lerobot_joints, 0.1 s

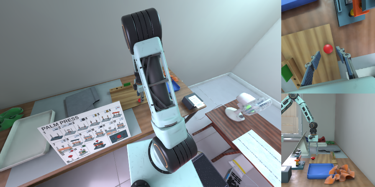R joints -15 39 -15 113 18 31 66, 477 19 77, 0 -1 -100, -98 -19 0, 65. Torso joints 406. Base. Camera -5 119 736, 62 -13 -78, -21 -98 0
{"j1.pos": -15.2, "j2.pos": 38.5, "j3.pos": -15.3, "j4.pos": 113.1, "j5.pos": 18.1, "j6.pos": 30.8, "j7.pos": 66.3, "grip.pos": 47, "t1.pos": 405.6, "forward.pos": 0.0, "left.pos": 0.0, "turn_left.pos": 0.0}

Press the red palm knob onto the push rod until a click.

{"j1.pos": -14.6, "j2.pos": 39.7, "j3.pos": -14.6, "j4.pos": 113.2, "j5.pos": 18.8, "j6.pos": 29.3, "j7.pos": 65.7, "grip.pos": 47, "t1.pos": 405.7, "forward.pos": 0.0, "left.pos": 0.0, "turn_left.pos": 0.0}
